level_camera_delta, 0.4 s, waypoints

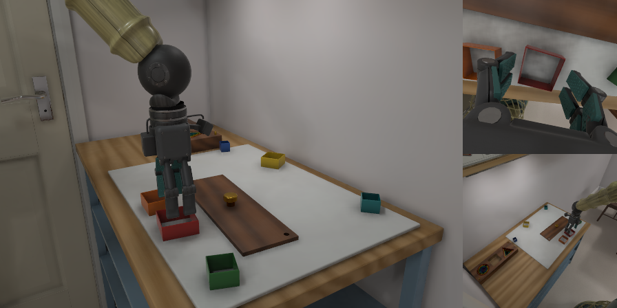R -109 287 590, 1 100 0, 35 0 -94, 80. Base. Camera 358, -1 32 95, 100 2 0

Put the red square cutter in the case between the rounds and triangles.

R500527500500500500500 B500500500
